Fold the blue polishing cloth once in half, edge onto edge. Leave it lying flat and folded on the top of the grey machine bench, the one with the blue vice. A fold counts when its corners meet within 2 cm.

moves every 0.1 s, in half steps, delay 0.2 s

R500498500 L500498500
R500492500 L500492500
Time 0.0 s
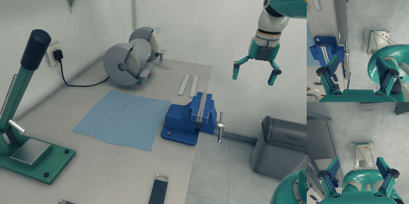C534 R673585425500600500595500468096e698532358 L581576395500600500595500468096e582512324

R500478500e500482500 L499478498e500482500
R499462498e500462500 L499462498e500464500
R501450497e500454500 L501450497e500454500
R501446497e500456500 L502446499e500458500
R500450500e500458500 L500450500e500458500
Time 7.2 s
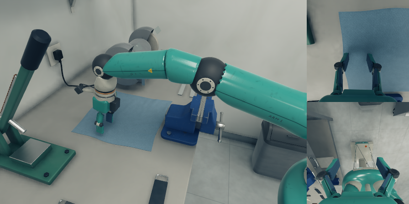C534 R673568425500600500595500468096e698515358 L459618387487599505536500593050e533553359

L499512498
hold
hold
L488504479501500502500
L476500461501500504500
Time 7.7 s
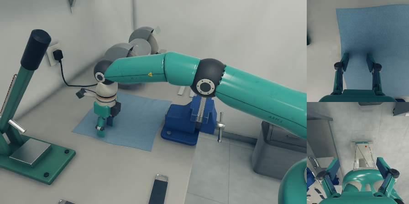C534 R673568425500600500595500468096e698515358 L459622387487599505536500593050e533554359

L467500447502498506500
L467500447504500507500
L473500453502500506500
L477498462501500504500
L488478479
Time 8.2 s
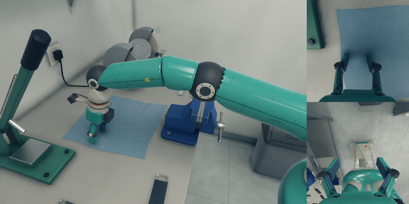C534 R673568425500600500595500468096e698515358 L454622379483598506535500594050e531554354

L502458489500502500494
L529448486498508497496
L556454472496514493490
L574466463493520490500
L585478458494524487489
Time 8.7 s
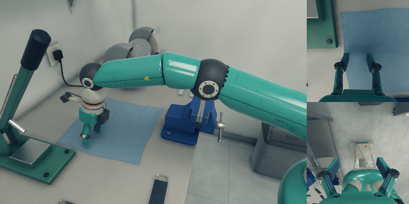C534 R673568425500600500595500468096e698515358 L453616372482598507538500593050e532548350

L588486456494524487500
L589488457494524487495
L582488460492522488500
L572488464492520488500
L558490471495516489500
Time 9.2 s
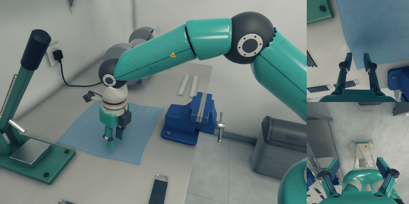C534 R673568425500600500595500468096e698515358 L472610362491600505554501584033e544524346

L542492479496512491500
L523496487
L507498496499502498497
hold
hold
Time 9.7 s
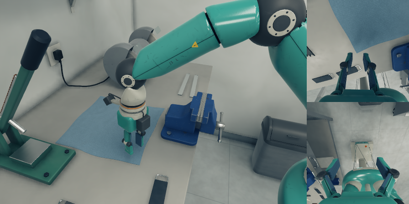C534 R673568425500600500595500468096e698515358 L488608354500600501566500575030e551516344

hold
hold
hold
L500516500
L500534500
L501542502
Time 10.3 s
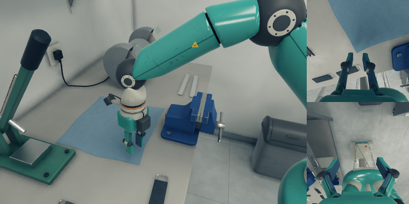C534 R673568425500600500595500468096e698515358 L488608354500600500566500575027e551516344

L500538500
L500532500
L500526500
L500524500
L500520500
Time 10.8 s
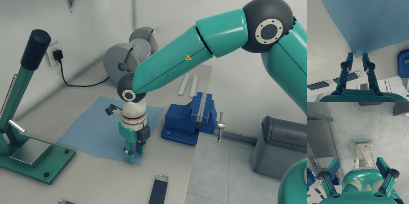C534 R673568425500600500595500468096e698515358 L488618354500600500566500575027e547520345

L500512500
hold
hold
hold
L500502500500500500490
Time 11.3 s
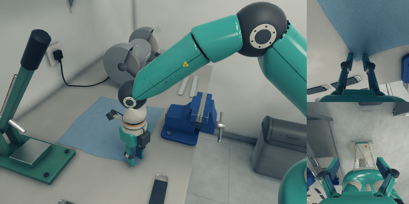C534 R673568425500600500595500468096e698515358 L488622354500600500566500575027e546522345

L500502500500500500490
L500500500500500500490
L502500499499500498493
hold
hold
hold
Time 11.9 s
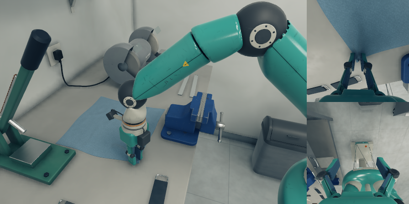C534 R673568425500600500595500468096e698515358 L488622354500600500566500575012e546522345

L499502498500500500496
hold
hold
hold
L500500500500500500497
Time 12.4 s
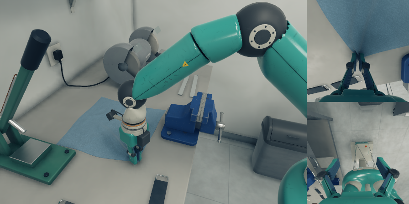C534 R673568425500600500595500468096e698515358 L488622354500600500566500575006e546522345

hold
L500502500
hold
hold
hold
L500488500500496500500
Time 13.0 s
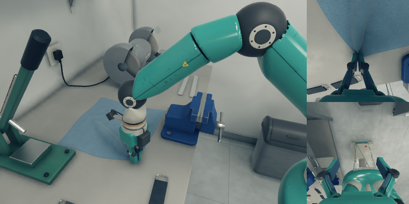C534 R673568425500600500595500468096e698515358 L488622354500600500566500575002e546522345

L498464504500490500500
L499442510500484500500
L501428516500480500500
L503426522500476500500
L506430530500476500500
L511436538501476497500
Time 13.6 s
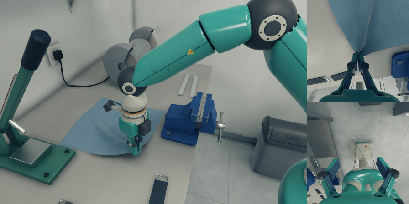C534 R673568425500600500595500468096e698515358 L488612356500600500558500581002e550518345

L515442548502476499500
L518450553500474500500
L522456558500474500500
L523466559496476501500
L523476557488478501500
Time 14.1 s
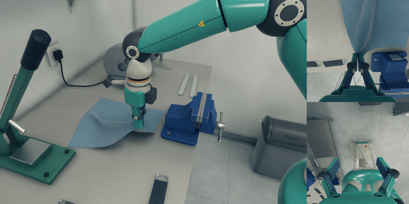C534 R673568425500600500595500468096e698515358 L492596367500600500538500593002e556512347

L520484552484482501500
L517490544484486501500
L512494528487490502500
L505498511
hold
